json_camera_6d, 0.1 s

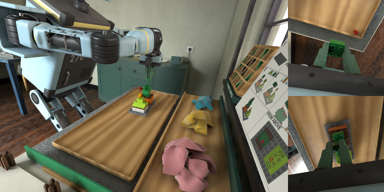R 27 -103 809, -7 92 39, 94 20 -28, 15. L 57 -172 979, -7 92 39, -94 -19 28, 31. Base. Camera 373, 7 -92 -39
{"right": {"position": [0.027, -0.103, 0.809], "rotation": [0.336, -0.342, 0.877, 0.939, 0.196, -0.284], "gripper": 0.015}, "left": {"position": [0.057, -0.172, 0.979], "rotation": [-0.335, 0.343, -0.878, -0.939, -0.192, 0.284], "gripper": 0.031}, "base": [0.000, 0.000, 0.000]}

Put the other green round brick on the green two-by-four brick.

{"right": {"position": [0.029, -0.094, 0.819], "rotation": [0.336, -0.345, 0.876, 0.939, 0.191, -0.285], "gripper": 0.000}, "left": {"position": [0.057, -0.172, 0.979], "rotation": [-0.335, 0.342, -0.878, -0.939, -0.192, 0.284], "gripper": 0.000}, "base": [0.000, 0.000, 0.000]}
